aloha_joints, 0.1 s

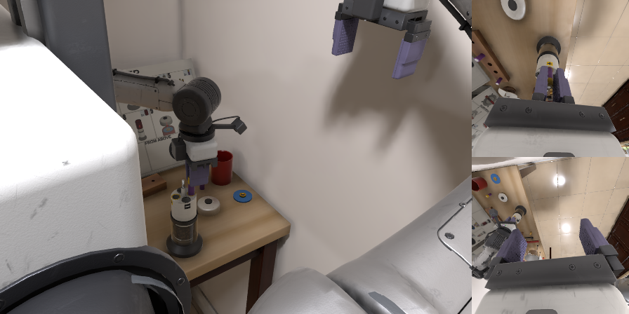R joints 98 6 -70 77 -87 112 -107, 527 39 508, 0 0 -100, 0 -100 0, 94. L joints 47 62 -63 123 68 -91 42, 399 297 191, 0 1 -100, -24 -97 0, 13. Torso joints 581. Base. Camera 29 -279 692, 53 65 -55, 79 -61 5
[0.818, 1.082, -1.092, 2.154, 1.183, -1.587, 0.740, 0.14, 1.704, 0.097, -1.225, 1.346, -1.516, 1.949, -1.859, 1.00, 0.581, 0.000, 0.000, 0.000]

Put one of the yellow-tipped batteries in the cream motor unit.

[0.804, 1.078, -1.098, 2.145, 1.168, -1.574, 0.737, 0.00, 1.704, 0.098, -1.224, 1.347, -1.516, 1.949, -1.859, 1.00, 0.581, 0.000, 0.000, 0.000]
